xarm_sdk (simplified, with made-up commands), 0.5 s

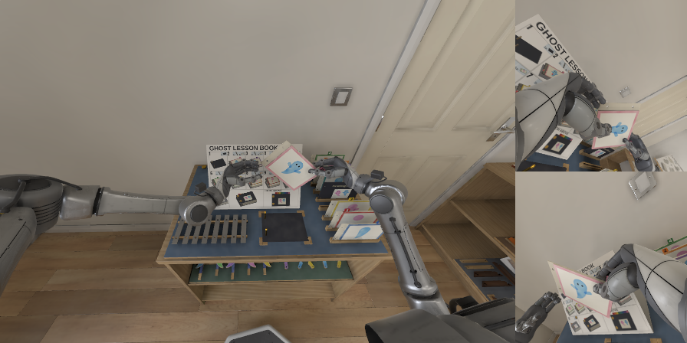R 552 -305 1072, 35 90 -26, 94 -34 10, 0, tips 17 43 133, 24 56 135, 7 53 135, -12 52 131. L 574 -104 1086, -4 -99 10, -100 4 0, 43, tips 14 -21 134, 25 -80 135, 6 -80 135, -11 -81 131. Base. Head -12 41. Camera 137 -18 1476, 73 -15 -66, -20 -98 0
right.set_servo_cartesian([552.5, -305.0, 1072.4, 157.7, -74.0, 91.7])
right.set_gripper_position(0)
right.move_thumb(17.4, 43.0, 133.5)
right.move_index(23.8, 55.6, 135.1)
right.move_middle(7.1, 53.2, 134.9)
right.move_ring(-11.7, 51.9, 131.3)
left.set_servo_cartesian([574.2, -103.7, 1085.7, 1.5, -84.1, 86.4])
left.set_gripper_position(352)
left.move_thumb(13.7, -20.8, 134.4)
left.move_index(24.7, -79.9, 135.2)
left.move_middle(6.4, -80.1, 135.2)
left.move_ring(-11.0, -81.3, 131.5)
base.move(0.0, 0.0, 0.0)
head.move(-11.8, 41.5)

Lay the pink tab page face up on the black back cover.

right.set_servo_cartesian([564.1, -306.7, 1089.6, 130.1, -81.0, 128.3])
right.move_thumb(10.3, 61.5, 126.4)
right.move_index(22.7, 44.1, 130.5)
right.move_middle(6.1, 48.2, 132.0)
right.move_ring(-11.5, 50.2, 130.5)
left.set_servo_cartesian([574.2, -103.8, 1085.8, 1.4, -84.1, 86.5])
left.move_thumb(13.5, -20.8, 134.5)
left.move_index(24.7, -80.0, 135.3)
left.move_middle(6.4, -80.5, 135.2)
left.move_ring(-11.0, -81.1, 131.5)
